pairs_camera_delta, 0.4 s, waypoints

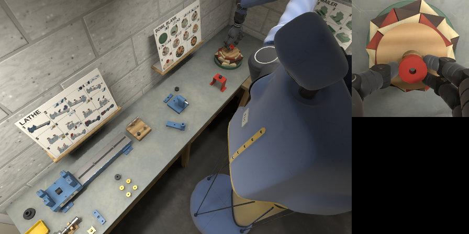R 434 -552 1667, 0 53 84, -87 41 -26, 33, tips 0 -27 175, 15 28 178, -15 29 178. Base. Camera 2106, 0 -54 -84

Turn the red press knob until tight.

position x=+0 y=-1 z=+0 rotation rx=+0.0 ry=+0.3 rz=+0.5 grip=-15 thumb thumb_x=+0 thumb_y=+12 thumb_z=-3 index index_x=+0 index_y=-11 index_z=-3 middle middle_x=+0 middle_y=-12 middle_z=-3 | base forward=+0 left=+0 turn_left=+0.0
